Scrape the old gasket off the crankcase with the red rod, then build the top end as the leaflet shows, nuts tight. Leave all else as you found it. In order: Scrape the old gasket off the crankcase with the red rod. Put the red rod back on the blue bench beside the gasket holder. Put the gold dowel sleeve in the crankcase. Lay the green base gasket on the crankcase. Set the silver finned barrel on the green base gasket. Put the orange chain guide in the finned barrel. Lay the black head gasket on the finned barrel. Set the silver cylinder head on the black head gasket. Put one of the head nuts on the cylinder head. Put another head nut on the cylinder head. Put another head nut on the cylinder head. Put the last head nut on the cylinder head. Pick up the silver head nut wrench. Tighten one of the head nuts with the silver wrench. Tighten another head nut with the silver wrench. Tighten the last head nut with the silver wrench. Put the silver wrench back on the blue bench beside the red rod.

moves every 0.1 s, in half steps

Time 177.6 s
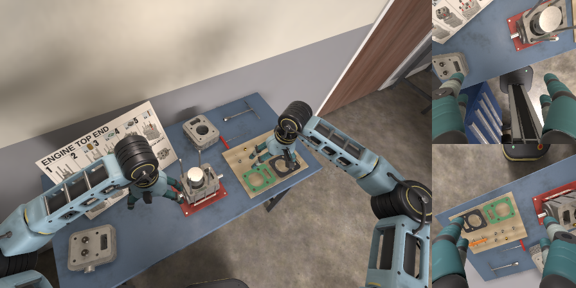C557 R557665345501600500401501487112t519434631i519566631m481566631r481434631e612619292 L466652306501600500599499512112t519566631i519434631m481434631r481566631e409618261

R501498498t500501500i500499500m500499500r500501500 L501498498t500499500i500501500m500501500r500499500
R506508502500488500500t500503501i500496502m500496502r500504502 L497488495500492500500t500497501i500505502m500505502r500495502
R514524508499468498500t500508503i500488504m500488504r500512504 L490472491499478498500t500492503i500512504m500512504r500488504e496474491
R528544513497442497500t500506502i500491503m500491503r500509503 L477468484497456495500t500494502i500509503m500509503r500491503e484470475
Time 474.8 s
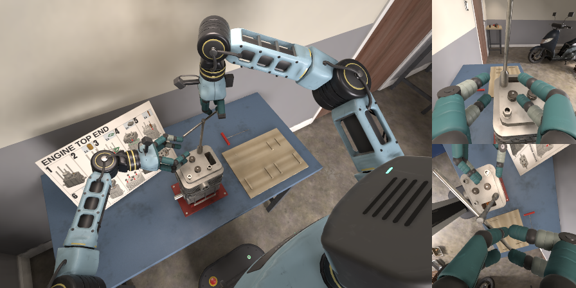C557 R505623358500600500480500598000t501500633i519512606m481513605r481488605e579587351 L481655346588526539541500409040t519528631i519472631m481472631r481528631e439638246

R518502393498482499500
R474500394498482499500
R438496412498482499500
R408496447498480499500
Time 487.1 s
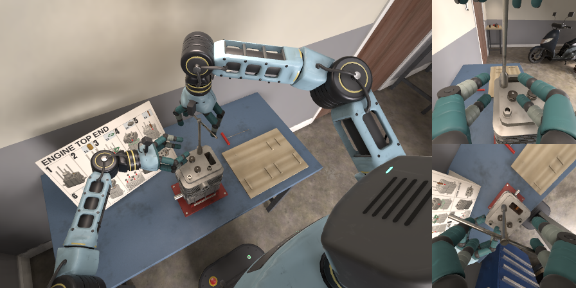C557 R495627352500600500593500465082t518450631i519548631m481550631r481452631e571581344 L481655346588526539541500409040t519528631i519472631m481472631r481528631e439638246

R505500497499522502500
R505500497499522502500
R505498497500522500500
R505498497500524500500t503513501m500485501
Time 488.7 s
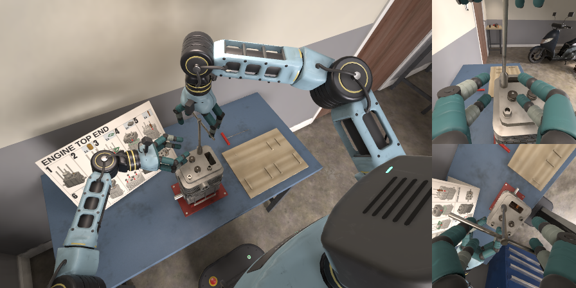C557 R495627352500600500590500455080t519452631i519548631m481549631r481452631e571580344 L481655346588526539541500409040t519528631i519472631m481472631r481528631e439638246

Rt501512500
hold
R504498499500508500500t501510501
R504498499499492502500m500485501
R504498499499472502500t501509501
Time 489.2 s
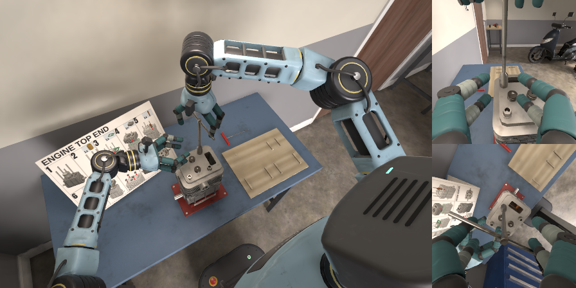C557 R495627352500600500591500459077t519455631i519548631m481546631r481452631e571581344 L481655346588526539541500409040t519528631i519472631m481472631r481528631e439638246

R504498499501450502500
R504500499502434501500t500504500m500491500
R502500499500424500500t499500500m500497500
R502496499500420500500t499501499i500495500m500501499r500505500
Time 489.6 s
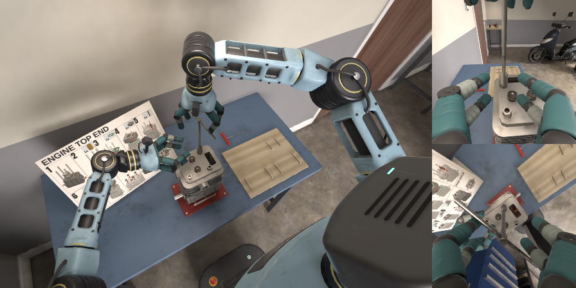C557 R495627352500600500600500491070t520462632i519548631m481534632r481452631e571582345 L481655346588526539541500409040t519528631i519472631m481472631r481528631e439638246

R502480499499422502500t499499499m500504499
R505464497499426502500t499504499i500489500m500499499r500511500
R507454496499434502500t499505500i500488500r500512500
R507454498500442500500t500512499i500483499m500481497r500517499
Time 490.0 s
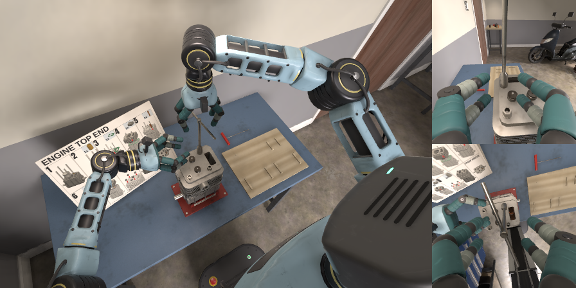C557 R495623351499600499594501534059t519464631i519540631m481535631r481460631e571582345 L481655346588526539541500409040t519528631i519472631m481472631r481528631e439638246

R507466498500462500500t500503500i500496500m500498500r500504500
R504482499500480500500t500508499i500487498m500488498r500513498
Rt500496500i500501500m500507501r500499500
hold
